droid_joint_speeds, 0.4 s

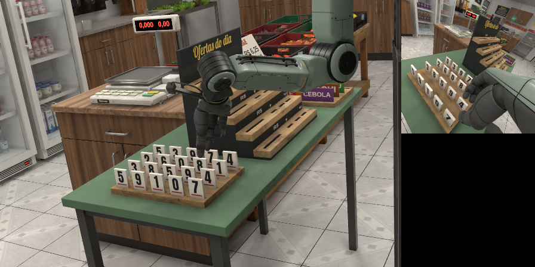R joints -47 -4 109 -41 -114 121, 409 141 937, 25 3 -97, 12 -99 0, 30, tips 20 32 149, 30 80 150, 8 81 149, -13 48 80. Torso joints 800. Base. Camera 19 1319 1391, 30 -90 -32, -95 -27 -13

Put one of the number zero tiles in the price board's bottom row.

[0.30, 0.36, -0.58, 0.18, 0.01, 0.01, 0.74, 0.000, 0.000, 0.000, 0.000, 0.000, 0.000, 0.000, 0.000, 0.000, 0.000, 0.000, 0.000, 0.000, 0.000, 0.000, 0.000]
